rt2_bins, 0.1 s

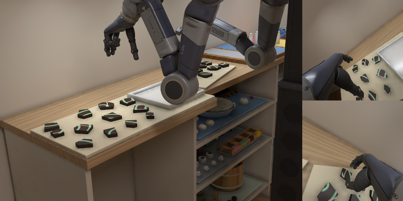R 548 -262 70, 0 0 -100, 97 -25 0, 46, tips 15 16 124, 24 77 126, 7 77 125, -10 40 66, -21 39 60. L 398 248 233, 0 0 -100, -100 0 0, 96, tips 15 12 123, 23 -106 124, 6 -106 125, -10 -40 66, -21 -39 60. Base. Camera -543 1140 532, 64 -69 -34, -74 -67 -4

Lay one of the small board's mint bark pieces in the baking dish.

0 128 128 125 128 128 128 133 128 128 128 128 128 128 128 128 128 128 128 128 128 128 128 128 128 128 128 128 128 0 128 128 128 128 128 128 128 128 128 128 128 128 128 128 128 128 128 128
